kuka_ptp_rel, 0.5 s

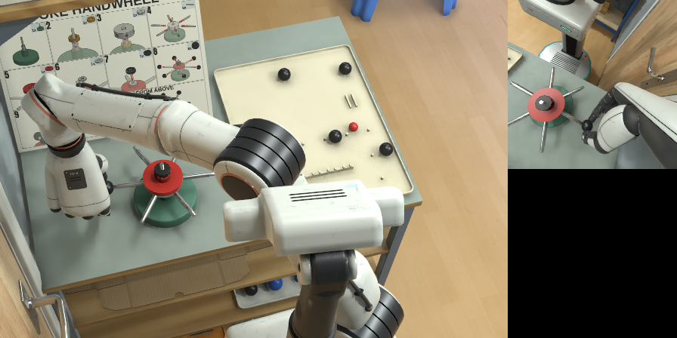R joints -41 27 89 -22 85 -155, 506 340 993, 48 -15 -86, -86 12 -50, 10, tips 22 44 177, 22 88 178, 9 64 89, -14 61 80, -31 59 73. Torso joints 540. Base. Camera -352 344 2333, 51 -19 -84, -30 -95 3

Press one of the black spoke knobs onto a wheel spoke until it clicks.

PTP_REL {A1 0.37, A2 0.33, A3 0.44, A4 0.32, A5 -0.95, A6 -0.04}
GRIP(0.0)
